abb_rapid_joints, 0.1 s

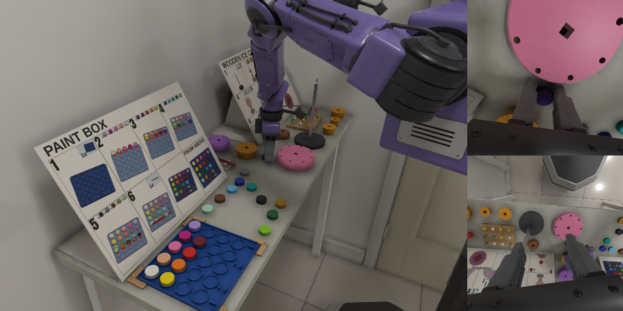R joints 137 43 63 122 -29 -96 67, 384 -127 1089, 0 0 -100, -50 87 0, 60. L joints 110 -2 34 86 114 47 -92, 486 32 804, 0 0 -100, -64 77 0, 27. Torso joints 765. Base. Camera -70 778 1335, 60 -63 -50, -73 -69 0
T_ROB_R: MoveAbsJ [137.2,43.4,62.6,122.3,-29.0,-95.8,66.9], vmax, fine, tool0;
T_ROB_R: g_MoveTo 59.7;
T_ROB_L: MoveAbsJ [109.8,-1.7,34.2,86.4,114.4,47.0,-92.3], vmax, fine, tool0;
T_ROB_L: g_MoveTo 26.6;
Set_torso [765.1];
Set_base [0.0,0.0,0.0];

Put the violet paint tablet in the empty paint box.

T_ROB_L: MoveAbsJ [112.9,0.4,34.9,89.6,114.3,48.0,-92.9], vmax, fine, tool0;
T_ROB_L: g_MoveTo 21.8;
Set_base [0.0,-0.1,0.0];
